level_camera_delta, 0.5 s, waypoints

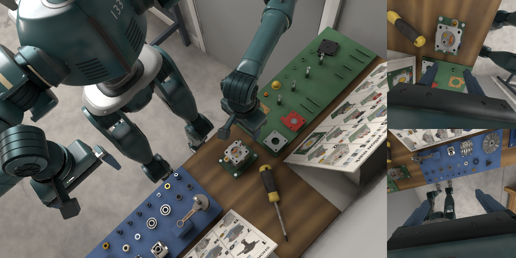R -333 590 162, 0 100 0, -74 0 -67, 110. L -20 797 354, 0 100 0, -68 0 73, 61. Base. Camera 888, -18 89 41, 98 20 0

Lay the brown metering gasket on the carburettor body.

R500499501500500500500 L545541587500499500501 B500500500
